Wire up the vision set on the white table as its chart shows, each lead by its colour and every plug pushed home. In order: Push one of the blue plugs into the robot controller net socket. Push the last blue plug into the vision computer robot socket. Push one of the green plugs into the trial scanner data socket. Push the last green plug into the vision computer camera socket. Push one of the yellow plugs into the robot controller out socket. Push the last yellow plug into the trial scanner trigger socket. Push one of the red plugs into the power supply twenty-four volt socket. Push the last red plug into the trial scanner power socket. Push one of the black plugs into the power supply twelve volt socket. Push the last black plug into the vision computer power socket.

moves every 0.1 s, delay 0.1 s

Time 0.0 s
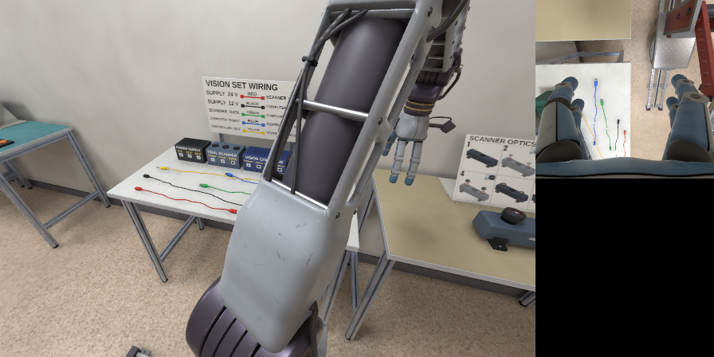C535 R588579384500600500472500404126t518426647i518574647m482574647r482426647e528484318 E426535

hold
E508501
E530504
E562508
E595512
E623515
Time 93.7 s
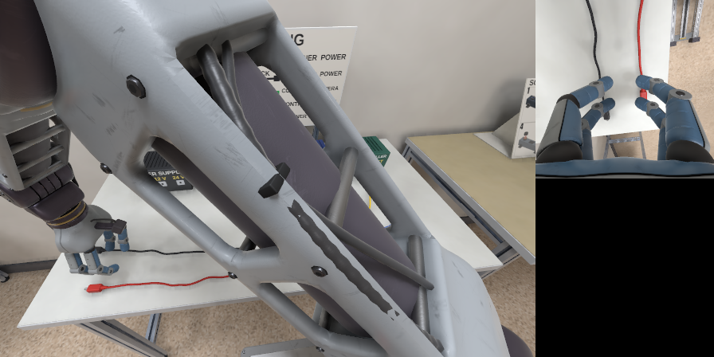C543 R405617311500600500500500400031t518477646i518523646m482523646r482477646e473496282 E493543

R485504481499496500500
R492501490
hold
R500500500
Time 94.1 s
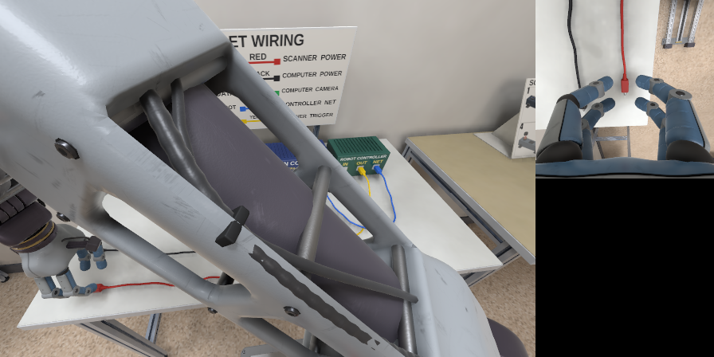C543 R398618303500600500509500400031t518477646i518523646m482523646r482477646e469499278 E493543

hold
R500502500t500501500i500499500m500499500r500501500
R501510501
R501519501t500508498i500488497m500488497r500512497
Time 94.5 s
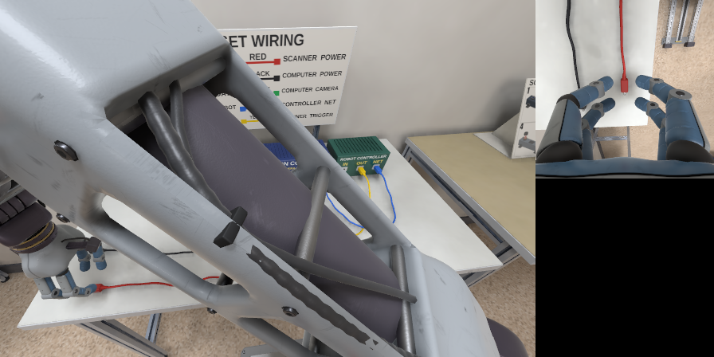C543 R398619302500600500509500400030t518477646i518523646m482523646r482477646e469499278 E493543

R501525501t500500501i500499500m500499500r500501500
R501526501501501501500t500501500i500498500m500498500r500502500
R501522501t500511496i500485494m500484494r500515494
R501515500500500500500t500501500i500501501m500500501r500499501
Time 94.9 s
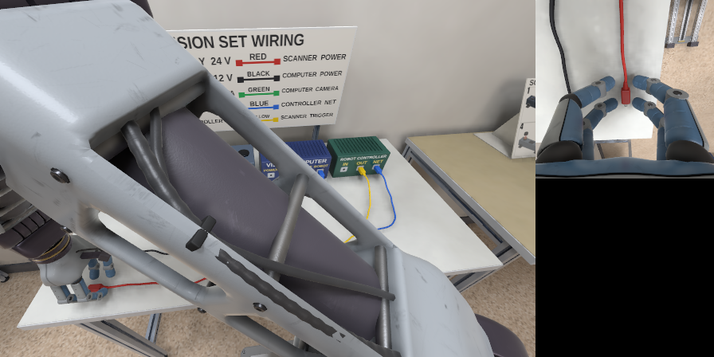C543 R398630303499600500508500400018t518482645i518516645m482516645r482484645e464504280 E493543

R500509499t500502502i500500502m500500502r500500502
R501506500t500499503i500502504m500506503r500494503
R500504500t500503501i500498501r500497501
Rt500505500i500495500
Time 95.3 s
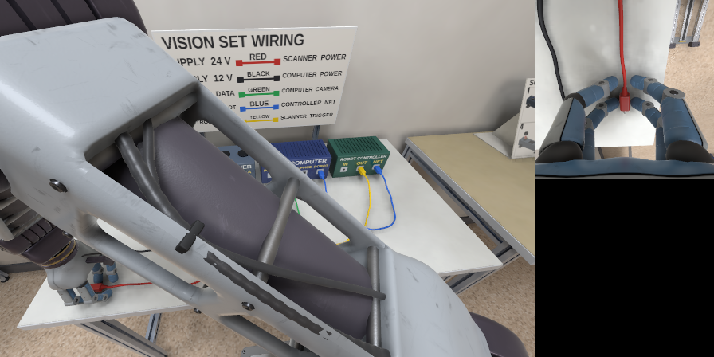C543 R398632303500600500508500400015t518485647i518515647m482517647r482483646e463505280 E493543

Rt500505500i500495500
Rt500505500i500495500
Rt500505500i500495500
Rt500505500i500495500
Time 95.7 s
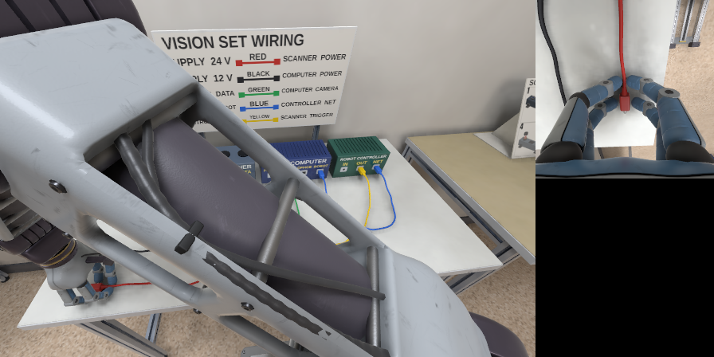C543 R398632303500600500508500400004t518490647i518510647m482518647r482481646e463505280 E493543

Rt500505500i500495500
Rt500506499i500494499
Rt500507499i500493499
Rt500510495i500487494m500489496r500511496
Rt500522488i500469482m500471487r500529487
Rt500533478i500456466m500459474r500541475
